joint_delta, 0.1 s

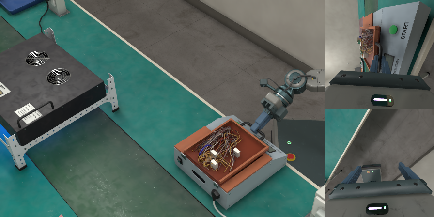R joints 48 0 67 0 -115 0, 725 -239 325, 0 0 -100, 0 -100 0, 110. L joints -27 15 107 -48 -50 -11, 392 456 114, 62 62 -47, -34 -33 -88, 9. Torso joints 918. Camera 488 1674 1394, 12 -71 -70, -99 -11 -6

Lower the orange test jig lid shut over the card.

L500499494494507512523
